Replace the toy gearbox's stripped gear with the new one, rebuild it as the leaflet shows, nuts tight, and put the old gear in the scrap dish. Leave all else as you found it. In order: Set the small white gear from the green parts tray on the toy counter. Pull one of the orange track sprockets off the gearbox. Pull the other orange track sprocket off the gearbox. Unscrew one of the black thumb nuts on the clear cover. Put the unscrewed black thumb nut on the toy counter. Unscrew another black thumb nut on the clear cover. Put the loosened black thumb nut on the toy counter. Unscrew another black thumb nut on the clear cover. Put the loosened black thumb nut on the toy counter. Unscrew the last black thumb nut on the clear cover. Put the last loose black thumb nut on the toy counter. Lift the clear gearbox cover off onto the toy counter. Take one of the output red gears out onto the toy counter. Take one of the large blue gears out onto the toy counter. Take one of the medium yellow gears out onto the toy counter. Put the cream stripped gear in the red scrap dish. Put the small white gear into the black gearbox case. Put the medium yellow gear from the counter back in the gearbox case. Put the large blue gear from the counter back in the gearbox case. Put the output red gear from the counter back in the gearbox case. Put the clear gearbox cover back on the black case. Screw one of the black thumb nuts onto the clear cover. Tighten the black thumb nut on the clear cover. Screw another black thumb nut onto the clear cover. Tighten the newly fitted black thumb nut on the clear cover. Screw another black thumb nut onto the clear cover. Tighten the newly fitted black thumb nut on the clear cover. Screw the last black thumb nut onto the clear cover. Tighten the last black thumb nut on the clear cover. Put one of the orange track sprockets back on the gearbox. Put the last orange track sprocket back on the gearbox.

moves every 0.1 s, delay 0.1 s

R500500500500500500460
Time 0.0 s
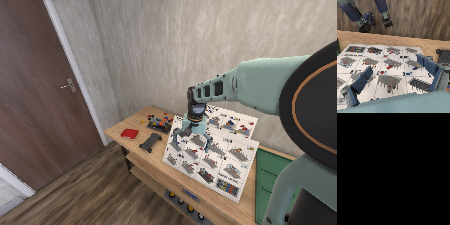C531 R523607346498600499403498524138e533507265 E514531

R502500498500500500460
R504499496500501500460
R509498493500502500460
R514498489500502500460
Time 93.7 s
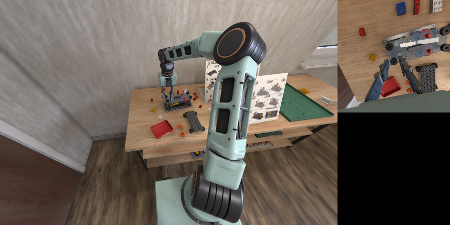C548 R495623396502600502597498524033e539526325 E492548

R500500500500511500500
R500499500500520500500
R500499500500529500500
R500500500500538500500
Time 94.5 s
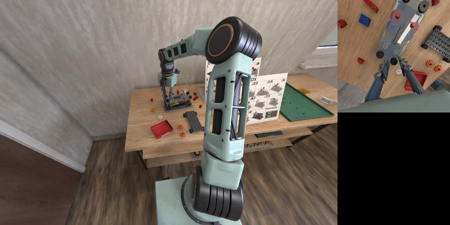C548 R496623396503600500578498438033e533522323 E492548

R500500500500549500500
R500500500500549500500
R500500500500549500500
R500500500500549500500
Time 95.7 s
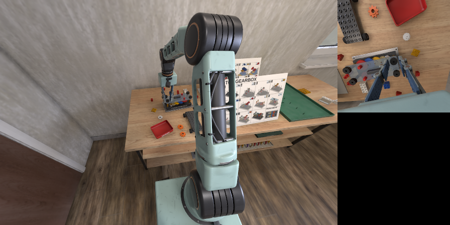C548 R494623394498600498402498479033e518519319 E492548

R499500500500549500500
R500500500500549500500
R500500500500549500500
R500500500500549500500
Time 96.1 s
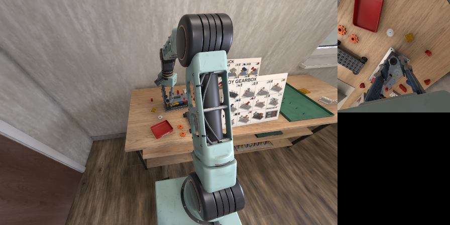C548 R494623395497600500414498551033e513518317 E492548

R500500500500549500500
R501500500500548500500
R501500500500548500500
R500500500500548500500
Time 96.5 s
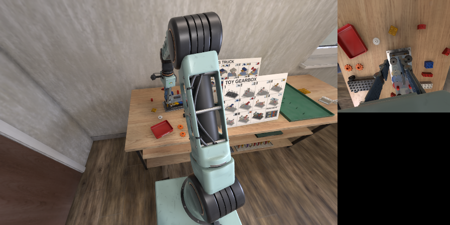C548 R494623396498600502472498596033e508518316 E492548

R499500500500549500500
R499500500500549500500
R500500500500549500500
R500500500500549500500
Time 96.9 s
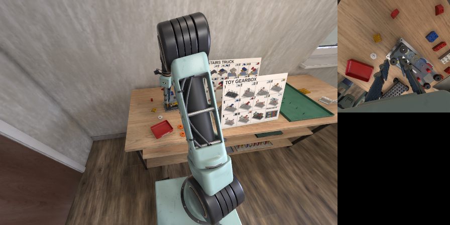C548 R494623396499600503545498589033e503519315 E492548

R500500500500546500500
R500500500500541500500
R500501500500533500500
R499501500500523500500
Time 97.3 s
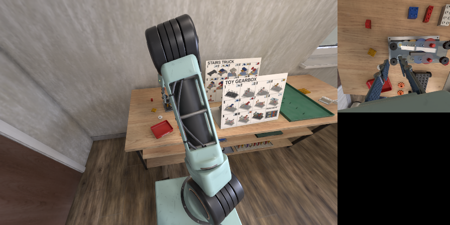C548 R495623396501600503591498542033e498520314 E492548

R499500500500514500500
R500499500500507500500
hold
hold
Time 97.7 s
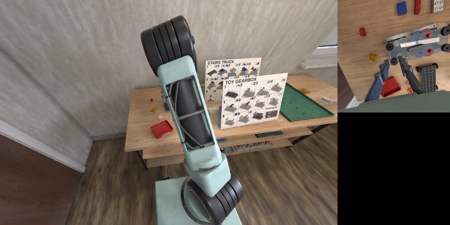C548 R495623396501600502597498524033e496521314 E492548

R500500500500500500477
hold
hold
hold
hold
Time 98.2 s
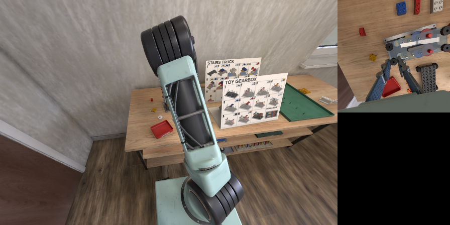C548 R495623396501600502597498524024e496521314 E492548

hold
hold
hold
R499500500500495500500
R499500500500488500500
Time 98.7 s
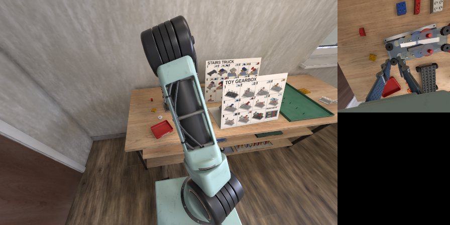C548 R495623396501600502597498525023e496521314 E492548

R500500500500480500500
R500500500500471500500
R500500500500462500500
R500500500500456500500
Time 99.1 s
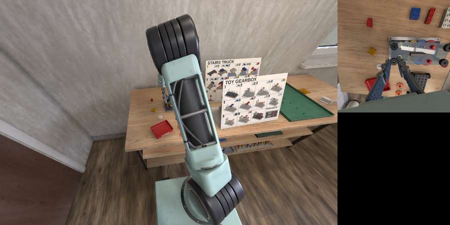C548 R494623396500600502581498558023e498520314 E492548

R500500500500453500500
R500500500500451500500
R500500500500451500500
R500500500501452500500
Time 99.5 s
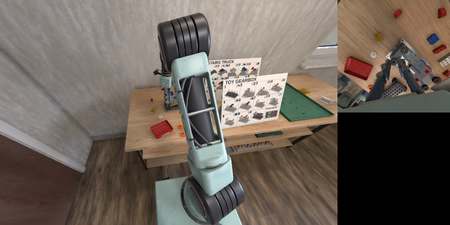C548 R494623396499600502522499598023e503519315 E492548

R500500500500451500500
R500500500500450500500
R500500501500451501500
R500500501500451501500
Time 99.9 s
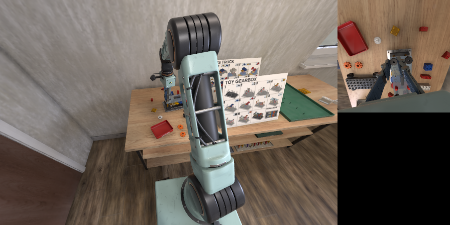C548 R493623395498600500449499586023e508519316 E492548

R500500501500451501500
R500500501500452500500e515500503
R500500501500450500500
R500500501500450501500
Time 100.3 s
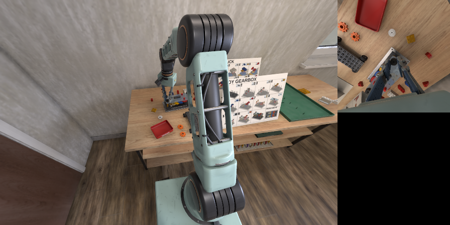C548 R494623394498600499404499528023e513519318 E492548

R500500502500452501500
R500500502500452500500
R500500502500451500500
R499500502500452501500
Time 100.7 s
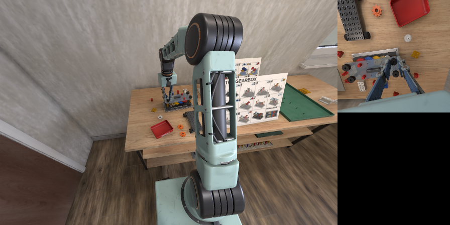C548 R495623394500600497411499455023e518519319 E492548

R499500502500452501500
R499500501500451501500
R499500501500451501500
R499500501500452501500
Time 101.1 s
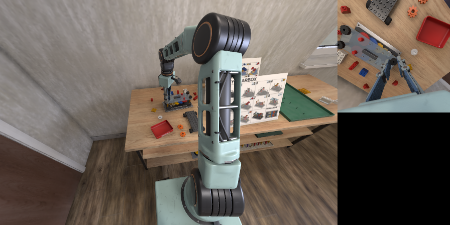C548 R495623394502600498465498406023e523520320 E492548

R499500501500451501500
R499500501500451501500
R499500501500451500500
R499500501500452500500
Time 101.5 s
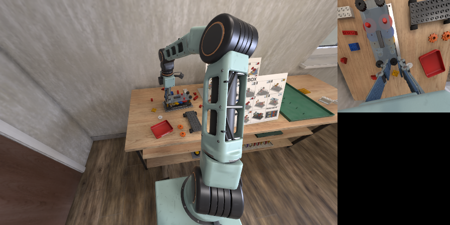C548 R496623395503600499539498408023e528521321 E492548

R499500501499451500500
R499500501499451500500
R499500501500452500500
R499500501500453500500
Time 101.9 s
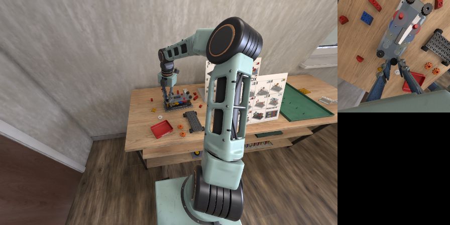C548 R496623396503600501591498459023e534523323 E492548

R499500500500459500500
R499500500500467501500
R499499500500477500500
R499499500500485500500
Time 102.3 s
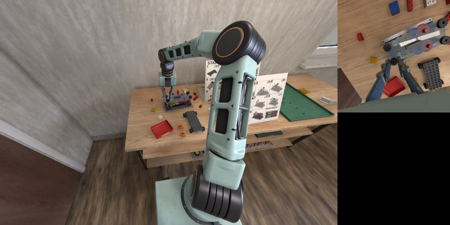C548 R495623396502600502599498515023e538525325 E492548

R500500500500493501500
hold
R500500500500500500500
hold
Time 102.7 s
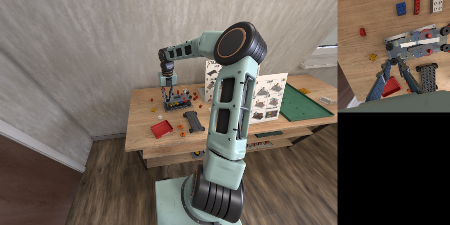C548 R495622396501600502597498524023e539525325 E492548

hold
R500500500500500500514
R500500500500500500510
hold
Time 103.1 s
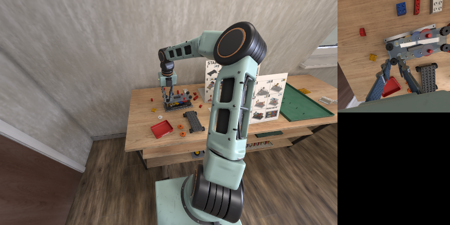C548 R495622396501600502597498524029e539525325 E492548

hold
hold
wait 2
R500500500500505500500
R500500500500512500500
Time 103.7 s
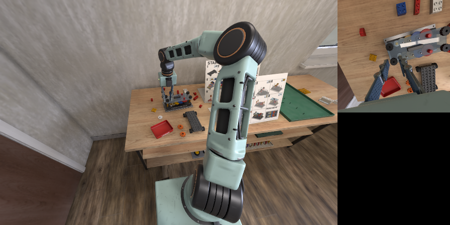C548 R495622396501600502597498524033e539525325 E492548

R500500500500520500500
R500500500500528500500
R500500500500537500500
R500500500500544500500
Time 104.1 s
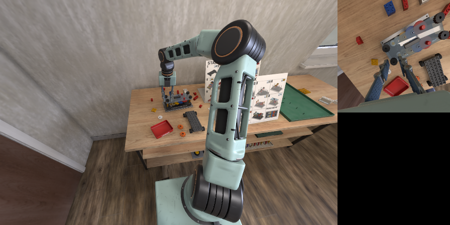C548 R495623396502600502600498494033e537524324 E492548

R500500500500547500500
R500500500500548500500
R500500500500550500500
R500500500500550500500e491497498
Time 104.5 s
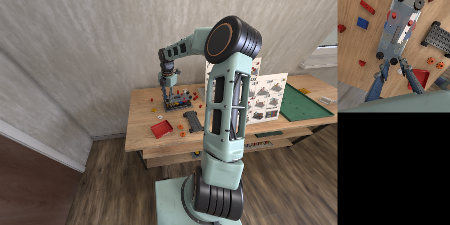C548 R496623396502600500573498431033e531522322 E492548

R500500499500549500500
R500500499500548500500
R500500500500549500500
R500501500500549500500
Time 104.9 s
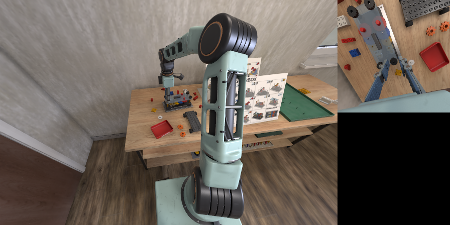C548 R496623395502600499505498400033e527520321 E492548

R500501500500549500500
R500500500500548500500
R500499501500548500500
R500500500500549500500
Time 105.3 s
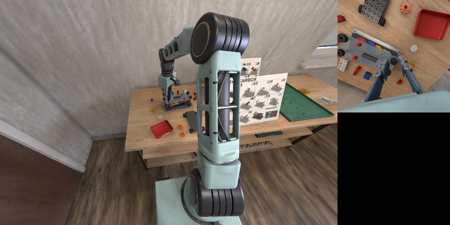C548 R495623394500600498436498423033e522519320 E492548

R500501500500549500500
R500501500500549500500
R500500500500548500500
R500500500500549500500
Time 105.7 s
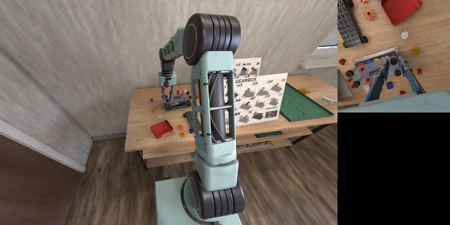C548 R494623394499600498401498488033e517519318 E492548

R500500500500549500500
R500500500500549500500
R500500500500549500500
R500500500500549500500
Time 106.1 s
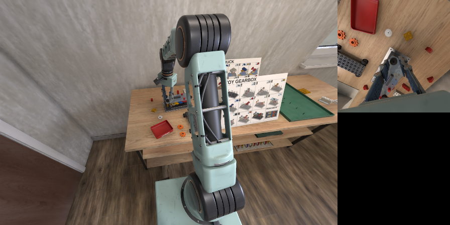C548 R493623395498600500419498559033e512519317 E492548

R500500500500548500500
R500500499500549500500
R499500499500549500500
R499500500500548500500
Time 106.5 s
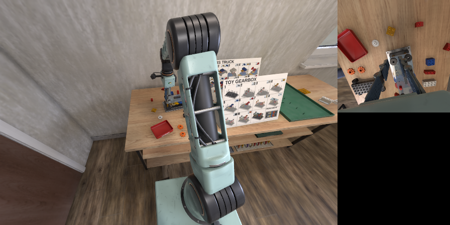C548 R493623396498600501482498598033e507519316 E492548

R500501500500548500500
R500501500500549500500
R500500500500548500500
R500500500500547499500
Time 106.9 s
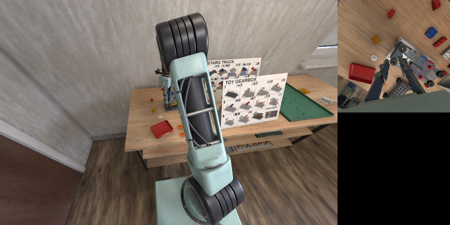C548 R494623396499600502553499585033e502520315 E492548

R500500500500540499500
R500500500500532500500
R501500500500523500500
R500500500500515500500
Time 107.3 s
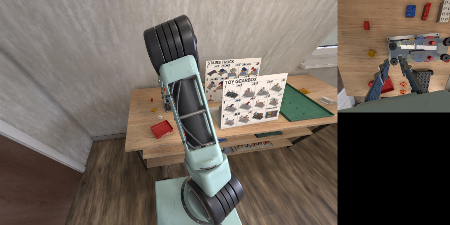C548 R495623396501600502593498538033e497521314 E492548

R500500501500507500500
hold
hold
hold
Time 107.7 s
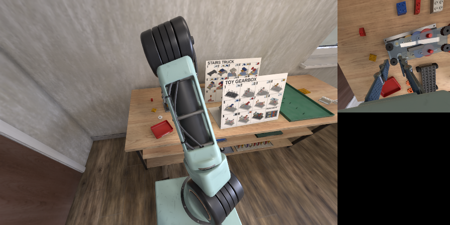C548 R495623396501600502597498524033e496521314 E492548

R500500500500500500477
hold
hold
hold
hold
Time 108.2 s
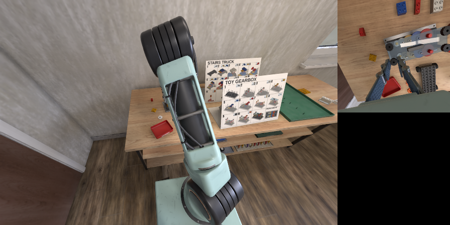C548 R495623396501600502597498524024e496521314 E492548

hold
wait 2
R500500500500495500500
R500500500500489500500
R500500500500480500500
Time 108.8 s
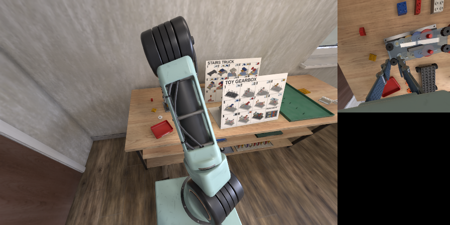C548 R495623396501600502596498527023e496521314 E492548

R500500500500471500500
R500500500500462500500
R500500500500456500500
R500500500500453500500
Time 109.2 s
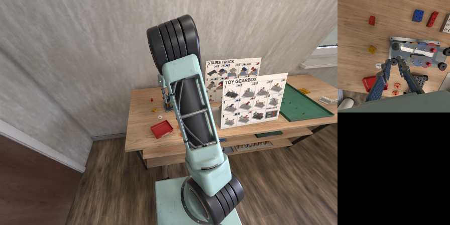C548 R494623397501600502576498565023e499520315 E492548

R501500500500452500500
R501500500500451500500
R500500500500451501500
R500500501500452500500
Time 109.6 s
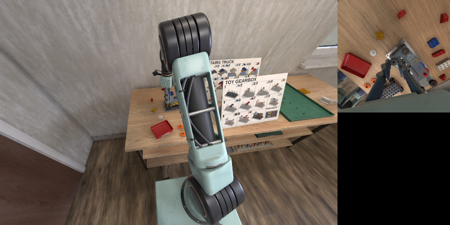C548 R494623396499600502512498599023e504519315 E492548

R500500501500451500500
R500500501500452500500
R501500501500451500500
R500500501500451500500e515500503
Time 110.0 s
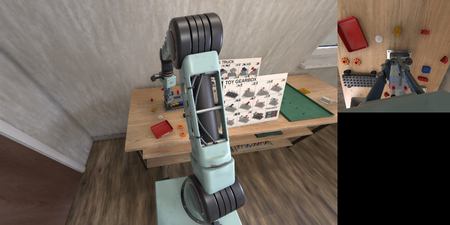C548 R493623395498600500442498581023e509519317 E492548

R500499501500452500500
R501499501500451501500
R500500501500451501500
R500500501500452500500
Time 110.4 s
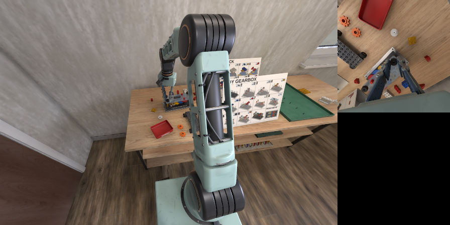C548 R494623394498600498402498519023e515519318 E492548

R500500501500451500500
R500500501500451500500
R500500501501451500500
R500500501501451500500
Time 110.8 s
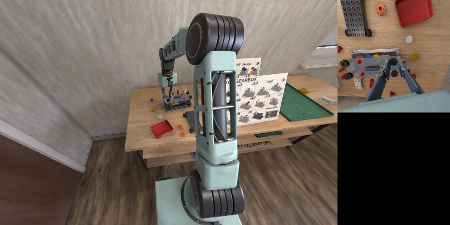C548 R495623394500600497415498447023e520519319 E492548

R499500501500451500500
R499500501500452500500
R499501501500452501500
R499501501500451501500
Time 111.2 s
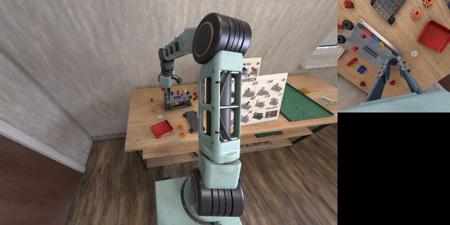C548 R496623394502600498474498403023e524520320 E492548

R499501501500450500500
R499500500500451500500
R499500500500452500500
R499500500500451500500
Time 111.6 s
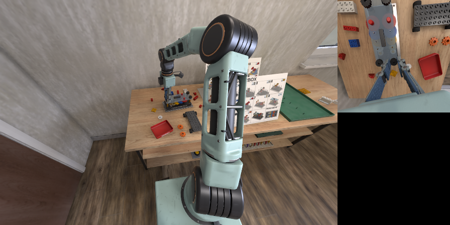C548 R496623395503600499547498412023e529521322 E492548

R499500500500451501500
R500500500500452501500
R500500500500453500500
R500501500500459500500
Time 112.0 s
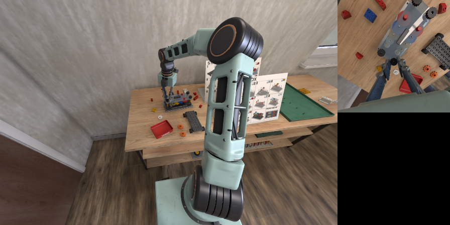C548 R495623396502600501594498467023e535523323 E492548

R500500500500467500500
R500500500500476500500
R500500500500486500500e507504503
R500500500500493500500
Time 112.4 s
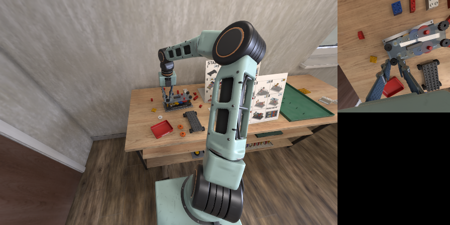C548 R495623396502600502598498518023e539525325 E492548

hold
hold
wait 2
R500500500500500500514
R500500500500500500510
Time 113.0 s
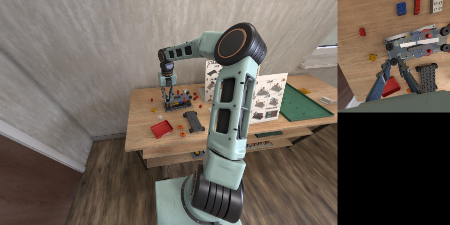C548 R495623396502600502597498525023e540526325 E492548

hold
hold
hold
hold
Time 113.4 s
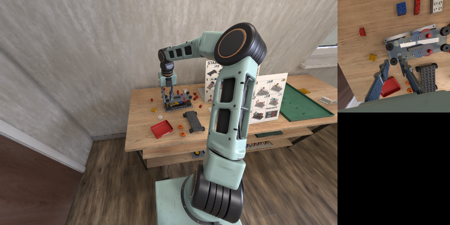C548 R495623396502600502597498525033e540526325 E492548

R501500500500505500500
R501500500500512500500
R500500500500520500500
R499500500500529500500
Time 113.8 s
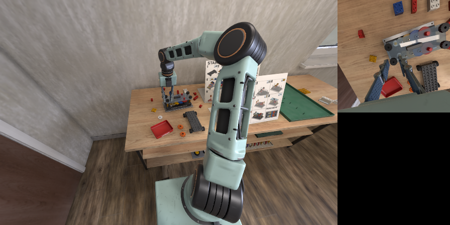C548 R495623396502600502599498516033e539525325 E492548

R499500500500538500500
R500500500500544500500
R500500500500547500500
R500500500500548500500
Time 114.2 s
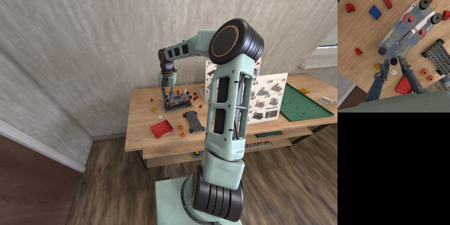C548 R496623396503600501592498461033e535523324 E492548

R500500500500548500500
R500499500500549500500
R500500500500549500500
R500501500500549500500
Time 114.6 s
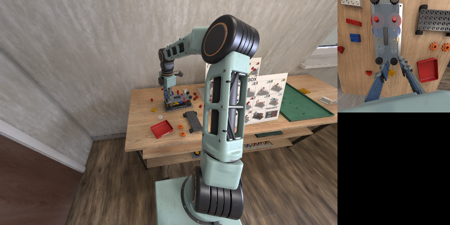C548 R496623395502600499542498409033e529521322 E492548

R500500500500549500500
R500500500500548500500
R500500500500549500500
R500500500500549500500
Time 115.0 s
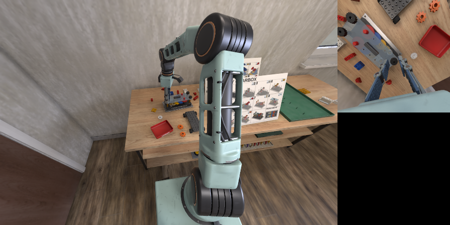C548 R495623394501600498469498405033e524520320 E492548

R500500500500549500500
R500500500500550500500
R500500500500548500500
R501500499499549500500
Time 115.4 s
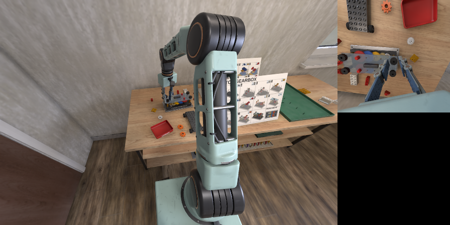C548 R494623394499600498412498452033e519519319 E492548

R500501499499548500500
R500501500500549500500
R500500500500548499500
R500500500500549500500
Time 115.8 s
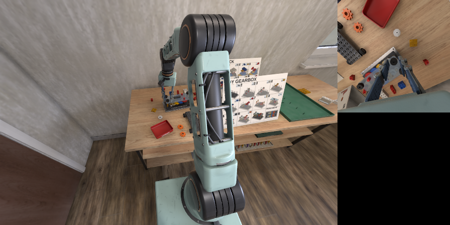C548 R494623394497600499403498526033e514519318 E492548

R499500500500549500500
R499500500500548500500
R499500500500548500500
R500500500500549500500
